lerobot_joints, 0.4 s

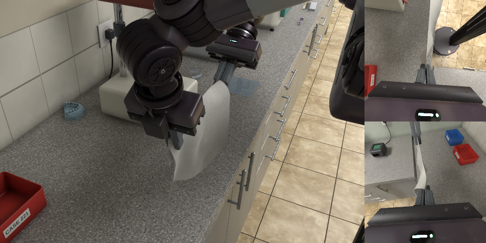R joints 102 16 -87 113 -44 0 -73, 362 208 266, 6 74 -67, 100 -8 0, 2. L joints 7 146 -27 112 -33 64 -142, 362 416 269, 1 -37 -93, -100 -3 0, 3. Torso joints 794. Camera 144 852 647, 35 -74 -57, -90 -43 2
{"right_j1.pos": 101.7, "right_j2.pos": 16.4, "right_j3.pos": -87.1, "right_j4.pos": 113.3, "right_j5.pos": -44.1, "right_j6.pos": -0.2, "right_j7.pos": -72.6, "right_grip.pos": 2, "left_j1.pos": 7.2, "left_j2.pos": 145.6, "left_j3.pos": -26.9, "left_j4.pos": 112.4, "left_j5.pos": -32.8, "left_j6.pos": 63.6, "left_j7.pos": -142.0, "left_grip.pos": 3, "t1.pos": 794.4}

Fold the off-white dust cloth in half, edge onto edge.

{"right_j1.pos": 101.9, "right_j2.pos": 16.4, "right_j3.pos": -87.1, "right_j4.pos": 113.3, "right_j5.pos": -44.5, "right_j6.pos": 0.0, "right_j7.pos": -72.4, "right_grip.pos": 0, "left_j1.pos": 7.2, "left_j2.pos": 145.6, "left_j3.pos": -27.0, "left_j4.pos": 112.2, "left_j5.pos": -32.8, "left_j6.pos": 63.7, "left_j7.pos": -142.0, "left_grip.pos": 0, "t1.pos": 794.4}
